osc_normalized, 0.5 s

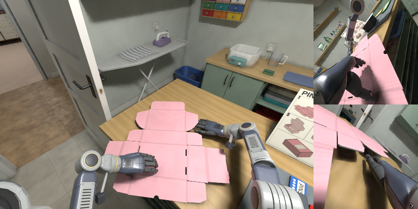R 669 -115 820, 12 24 -96, 46 85 26, 30, tips 55 104 74, 27 143 97, 4 153 102, -17 145 98, -40 123 85. L 383 150 870, 33 -18 -93, -29 92 -28, 96, tips 16 10 122, 21 -106 124, 4 -106 125, -13 -107 121, -29 -104 102. Base. Head 14 40. Camera 115 20 1489, 74 18 -65, 24 -97 0

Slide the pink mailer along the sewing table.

[0.040, 0.073, -0.005, 0.000, 0.000, 0.000, 0.38, 0.000, 0.000, 0.000, 0.000, 0.000, 0.000, 0.000, 0.000, 0.000, 0.000, 0.000, 0.000, 0.000, 0.000, 0.000, 0.000, 0.002, 0.000, 0.000, 0.000, 0.000, -1.00, 0.001, 0.004, -0.003, 0.000, 0.000, 0.000, 0.000, 0.000, 0.000, 0.000, 0.000, 0.000, 0.000, 0.000, 0.000, 0.000, 0.000, 0.000, 0.000, 0.000]
